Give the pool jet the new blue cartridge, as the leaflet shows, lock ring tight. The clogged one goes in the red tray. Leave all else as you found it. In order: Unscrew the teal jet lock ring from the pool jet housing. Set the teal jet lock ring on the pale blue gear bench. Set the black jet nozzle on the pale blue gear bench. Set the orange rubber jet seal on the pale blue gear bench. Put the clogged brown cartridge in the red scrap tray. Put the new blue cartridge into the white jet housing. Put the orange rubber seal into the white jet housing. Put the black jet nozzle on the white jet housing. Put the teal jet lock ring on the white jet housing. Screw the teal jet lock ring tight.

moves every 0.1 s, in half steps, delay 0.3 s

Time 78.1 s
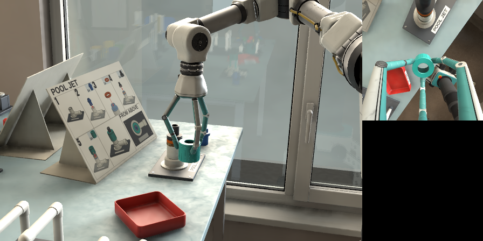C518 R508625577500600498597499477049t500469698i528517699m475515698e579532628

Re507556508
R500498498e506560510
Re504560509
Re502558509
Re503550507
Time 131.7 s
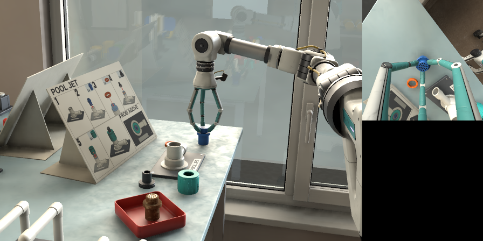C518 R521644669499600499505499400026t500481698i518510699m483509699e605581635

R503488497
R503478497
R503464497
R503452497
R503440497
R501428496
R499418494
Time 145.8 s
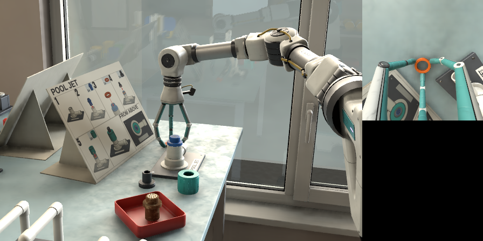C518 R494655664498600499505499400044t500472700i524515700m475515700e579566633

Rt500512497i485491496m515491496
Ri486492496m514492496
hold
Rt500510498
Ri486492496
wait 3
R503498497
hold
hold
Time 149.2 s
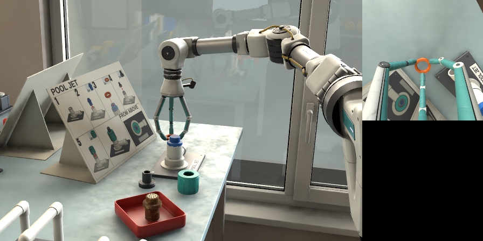C518 R494647664498600499505499400040t500474699i523514699m477514699e580563632

R505408487
R506412473e501480496
R507430448e508490500
R509450430
R508470416
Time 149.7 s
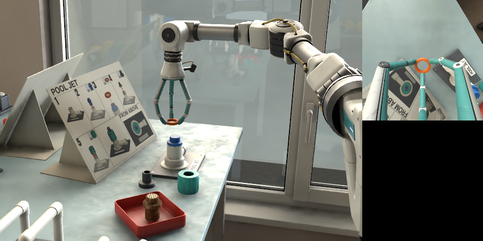C518 R494633664498600499505499400040t500474699i523514699m477514699e580559632

R508484408
R509492404
R509496402
R509496404
R509496404
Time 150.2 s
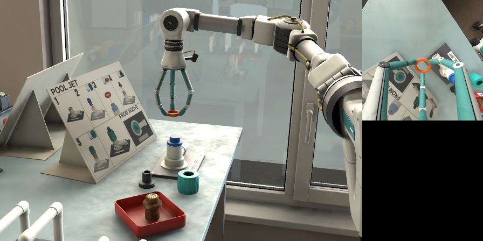C518 R495624651498600500505500400040t500474699i523514699m477514699e584558632

R506496405e498508502
R506496405e500502500
R505496409e496498499
R506498415i485493496e494496499
R507506432
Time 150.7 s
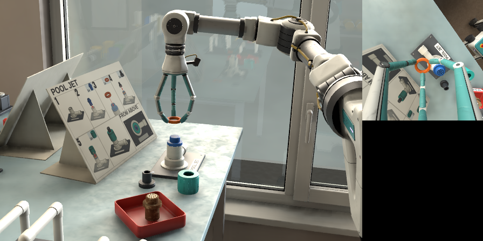C518 R496623632498600500505500400040t500474699i523514699m477514699e587558633

R507516448
R505522468
R502522482
R502516492
hold
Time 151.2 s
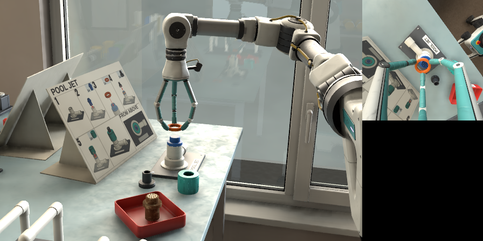C518 R497624617498600500505500400040t500474699i523514699m476514699e586558633

hold
hold
hold
hold
R502498498i486491496m515492496
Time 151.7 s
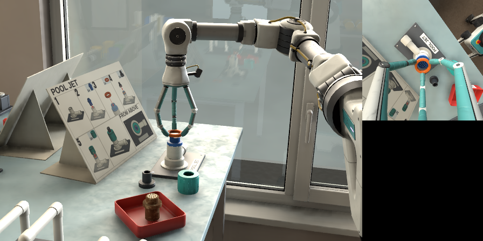C518 R497628615498600499505499400040t500474699i523514699m476514699e586558633

R502500498
R502502500
R502506500
R502508500
R502508498
R502508498
R503508497
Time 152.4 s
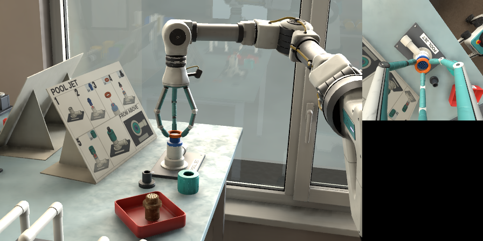C518 R497629616499600499505499400040t500474699i523514699m477514699e586559633

R502510498
R502510498
R502508498
R502506498
R502506498i485492496
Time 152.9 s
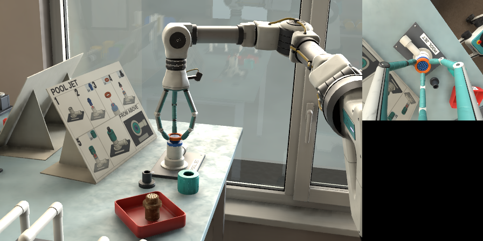C518 R497631616499600499505499400040t500474699i523514699m477514699e586559633

hold
R502502498
hold
hold
hold
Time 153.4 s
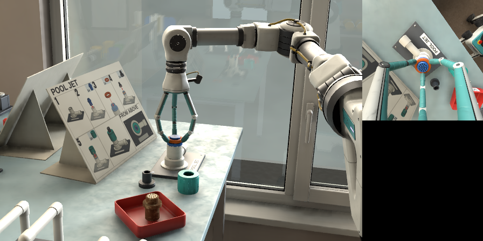C518 R497633616499600499505499400040t500474699i523514699m477514699e586560633

Rt500505499i492496498m507496498
Rt500499500i500500501m500500501
Ri501500500m499500500
Rt500498500i501501500m499501500
Rt500498500i502501499m499501499
Rt500497500i502501500m498501500
R501498496t500494500i505502500m495502500
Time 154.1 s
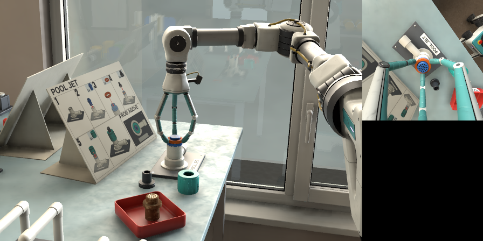C518 R497633616499600499505499400044t500472699i524515700m474515700e586560633

Rm496502500
hold
Rt500499500
hold
Ri501500500
hold
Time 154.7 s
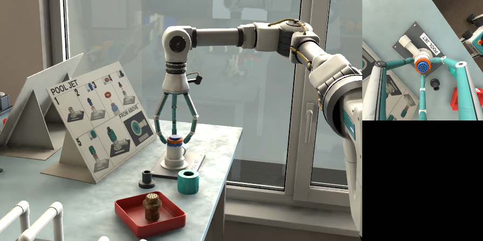C518 R497633616499600499505499400056t500466699i530517700m470518700e586560633

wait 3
R502490498
R502478498
R502468498
R502462498
R502466498
hold
hold
R503494497
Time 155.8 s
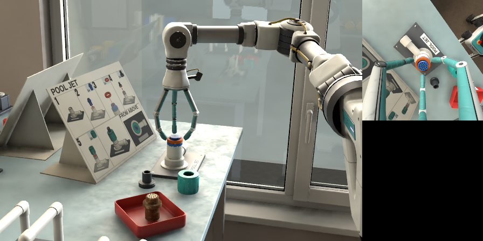C518 R497630616498600499505499400057t500466699i530517700m470518700e586559633

hold
R503496497
hold
R502492498t500504500i496498500m504497500
R501486496
R496480489t500504500i496498500m504497500
R489482477t500503500i496498499m504498499
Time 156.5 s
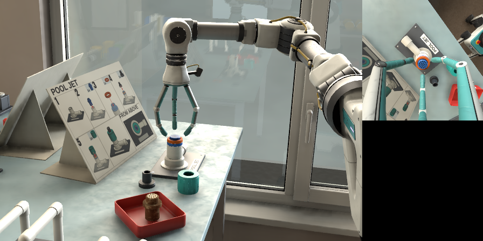C518 R497627616498600499505499400057t500466699i530517700m470518700e586558633

R479486463t500507499i491495498m509495498
R470492449t500501500i499499500m502500500
R465496435i502501501m498501501e450474483
R460498428e445472480
R457500423e443476479
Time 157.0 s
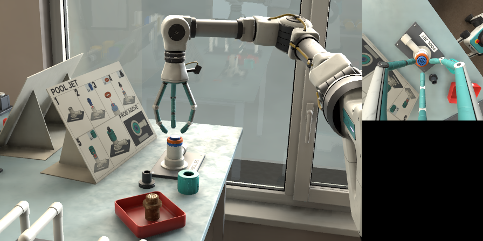C518 R496625614498600499505499400040t500473699i523513699m477513699e584556632

R453498422
R454498420
R454500420
R457512423
R464530431
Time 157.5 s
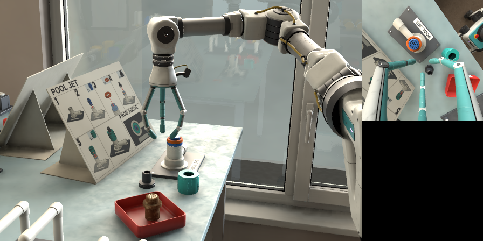C518 R488625600499600500505500400043t500472699i524514699m476514700e573549628

R475548447
R484562468
R491566484e478526499
R497560493e487532505
R501550496e490530506
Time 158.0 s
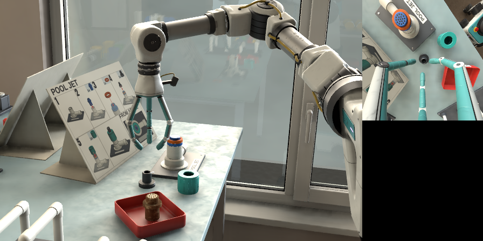C518 R479630586499600499505500400043t500472699i524514699m476514700e560545621

R502538498e495522505
R502526498e495516503
Re498508502
hold
hold
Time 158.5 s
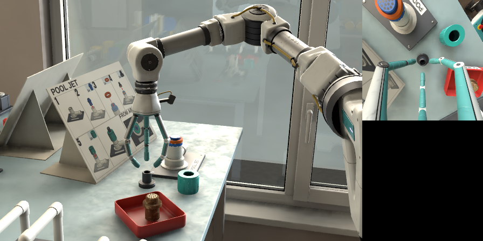C518 R478641585499600499505499400043t500472699i524514699m476514700e558549621

hold
R503502497t500502500i498499500m501500500
R502508498t500503500i495497499m505497499
R502516498t500501500i499499500m501500500
R500522498
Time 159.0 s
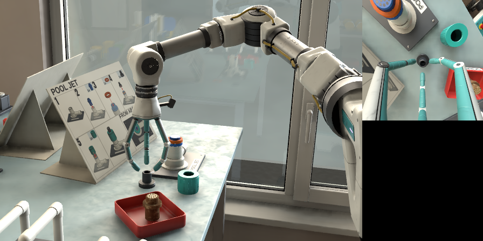C518 R478643585498600499505499400043t500472699i524514699m476514700e558549622

R500528498
R500530498
R502526498
R502520498
hold
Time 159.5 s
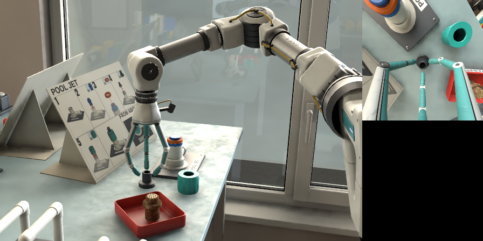C518 R478647585499600499505499400040t500473699i523513699m477513699e557550621

hold
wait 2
Rt500502500i498499500m502499500
Rt500508500i493496500m507496500
Rt500511500i490494500m510494500
Rt500511500i491495500m510494500
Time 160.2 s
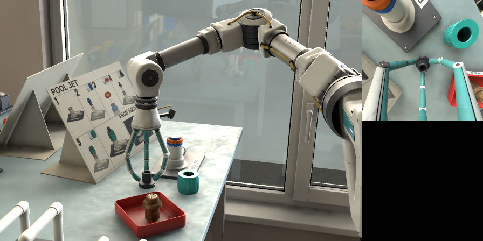C518 R478650585499600499505499400040t500473699i523513699m477513699e556551621

Rt500503499i495498498m505497498
R500498498t500507497i488494495m512493495
Rt500513494i481489491m519489491
Rt500514495i481489492m520489492
hold
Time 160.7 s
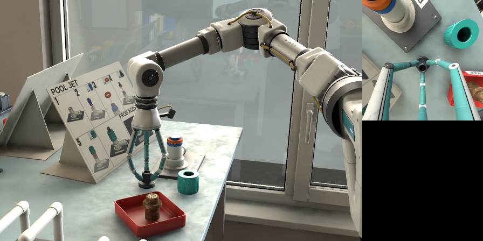C518 R478650585498600499505499400023t500483700i516509700m484509700e556551621

Rm519489492
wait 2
R502488498
R501480496
R503466497
R503454497
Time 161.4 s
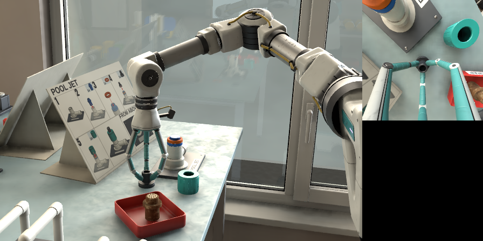C518 R478651585499600499505499400021t500484698i515508699m485509699e556551621

R503440497
R500426498e514488503
R502418498
R502412498
R504410501
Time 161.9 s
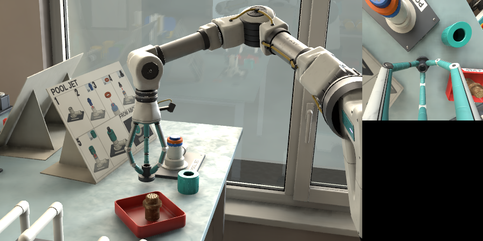C518 R478644585498600499505499400021t500484698i515508699m485509699e557549621

R505410503
R515416516
R524426530
R535448548
R542468562e553524530
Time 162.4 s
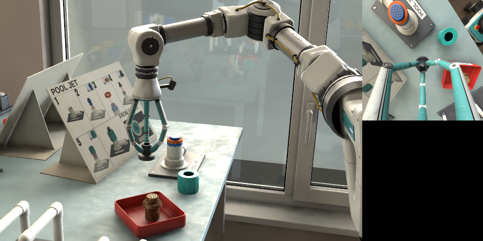C518 R478628585498600499505499400021t500484698i515508699m485509699e561544621

R548484572
R549492578
R551494578
R549494576
R550496572
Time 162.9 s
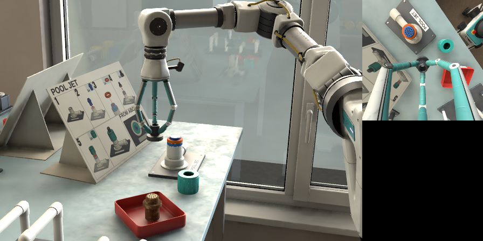C518 R484618595498600499505499400021t500484698i515508699m485509699e570545625

R545498567
R538506553
R528516539
R518524520
R510524508
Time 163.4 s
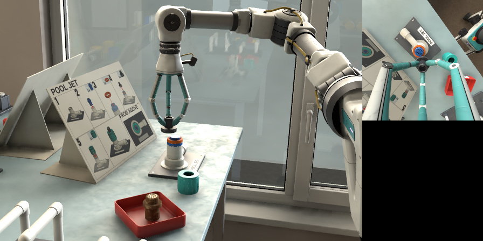C518 R494618611498600499505499400021t500484698i515508699m485509699e583553631

R504516501
hold
hold
hold
hold
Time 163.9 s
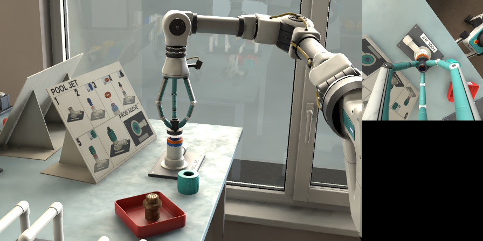C518 R497622615498600499505499400021t500484698i515508699m485509699e586556632

R502498498
R502500498
R502502498
R504504499
R504506499
R502506498
R502508498
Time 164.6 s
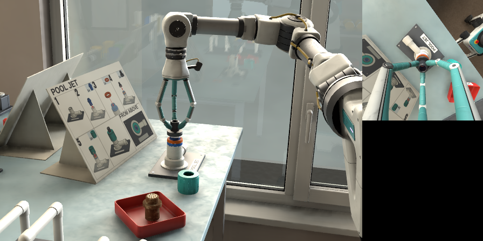C518 R497623616499600499505499400021t500484698i515508699m485509699e586556632

R500508498
R502508498
R502506498
R502504498
R502504498
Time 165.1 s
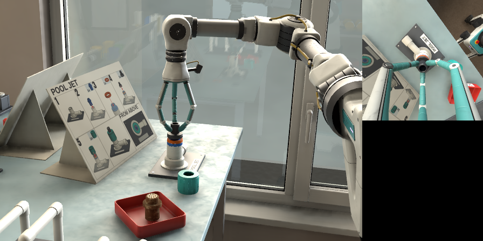C518 R497625616499600499505499400021t500484698i515508699m485509699e586557632

hold
hold
hold
R501500496
hold
hold
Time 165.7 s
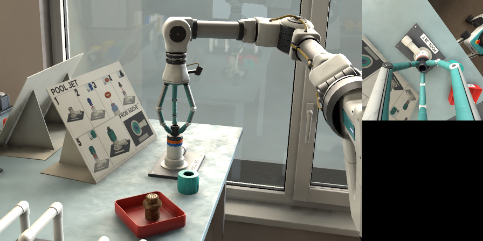C518 R497626616498600499505499400020t500483698i515508699m486508699e586557632

hold
Rt500506498i490495497m510494497
Rt500501500i499500500m500500501
Rt500499500i501501500m499501500
Rt500499500i501501500m499501500
Rt500498500i501501500m499501500
Rt500498500i502501500m498501500
Rt500491500i508505500m492505500
Rt500485501i513508500m487507500
Rt500482501i515509500m484509500
Rt500485500i514508500m486508500
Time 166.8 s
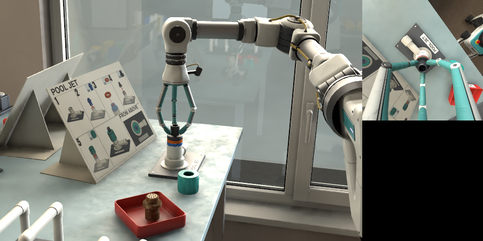C518 R497627616499600499505499400027t500480699i517509699m483510699e586557632

Rt500491500
hold
hold
hold
hold
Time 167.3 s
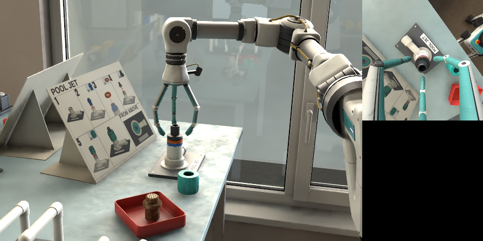C518 R497627616499600499505499400073t500457699i537521699m463521699e586557632

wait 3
R503494497
R503488497e498508502
R500480498
R500470498
R500464498
R503458497
R505460497
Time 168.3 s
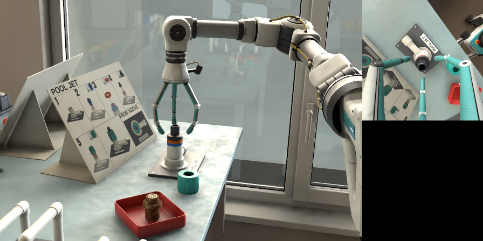C518 R497625616498600499505499400075t500456699i538522699m462522699e586557632

R503466497
R502474498
hold
hold
hold
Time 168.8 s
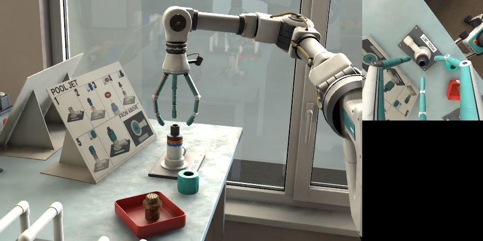C518 R497618616498600499505499400075t500456699i538522699m462522699e586555632

hold
R502496492500496500500
R503498486500490500500
R504498480500482500500
R507498475500476500500
R511496470500468500500
R512496462500462500500
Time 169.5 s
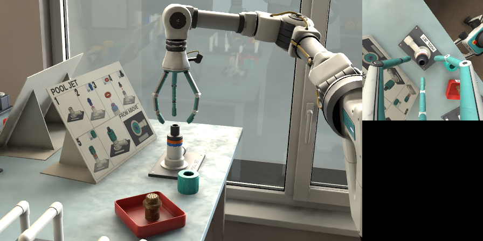C518 R497617615499600499508499400075t500456699i538522699m462522699e585555632

R513498458500456500500
R514498454500452500500
R514496452500448500500
R515494450500448500500
R517494448500448500500e500508502
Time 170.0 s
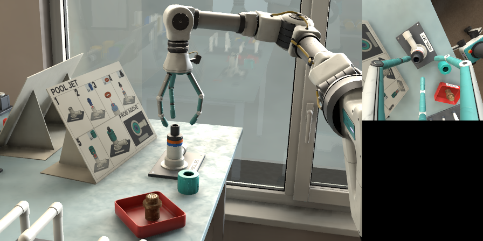C518 R499617609499600499528499404075t500456699i538522699m462522699e586554632

R517496448500448500500
R517498448500448500500
R513498450500448500500
R513498450498448500500
R513498450498446500500
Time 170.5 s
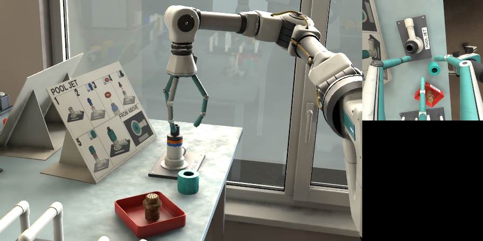C518 R502617599499600499560499420075t500456699i538522699m462522699e585554632

R515498450498446500500
R515498450500448500500
R515502450500448500500
R515506450500448500500
R514514452500448500500
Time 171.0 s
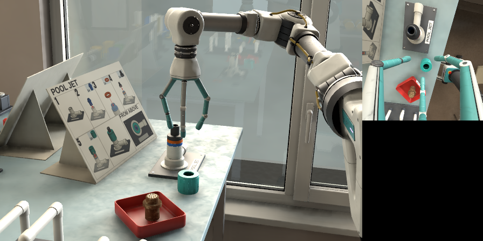C518 R505617589500600498587499450075t500456699i538522699m462522699e583552631

R514522456500448500500
R510530463500448500500e491518504
R508536473498448500500e495520505
R506540481498448500500e498524508
R506544489498448502500
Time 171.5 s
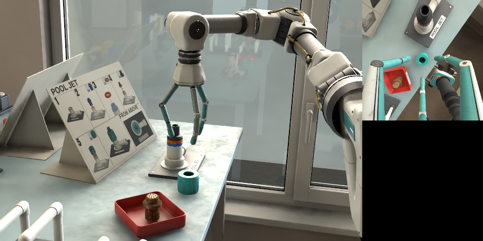C518 R508620580501600499599499484075t500456699i538522699m462522699e581551630

R506546493500448502500
R503546497500448500500
R500544498500450500500
R500540498500452500500
R501536496500458502500
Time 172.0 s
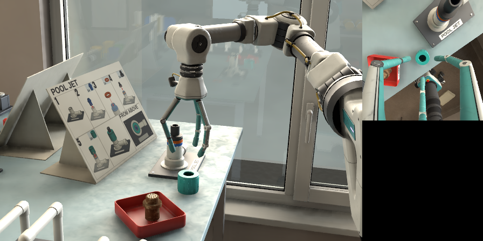C518 R509628577501600498599499516075t500456699i538522699m462522699e580554631

R503532497500464500500
R503524497500472500500
R502516498500480500500
R502508498
hold
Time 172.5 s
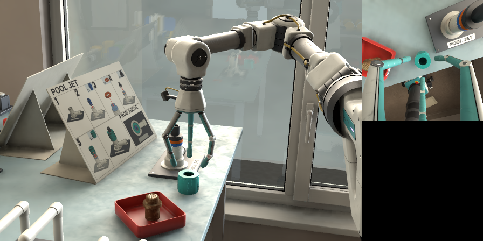C518 R509636577502600499589499546075t500456699i538522699m462522699e579556631

hold
hold
hold
R500504498t500502500i497499500m503498500
R500510498t500508499i490495499m510494499
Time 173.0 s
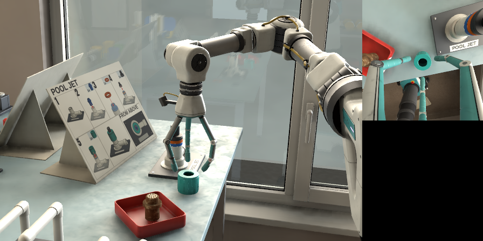C518 R509639577502600499584499554075t500456699i538522699m462522699e579557631

R500516498t500503500i497498500m503498500
R501522496t500499500i502501500m498501500
R503528497i505503501
R503532497
R503532497
R502528498
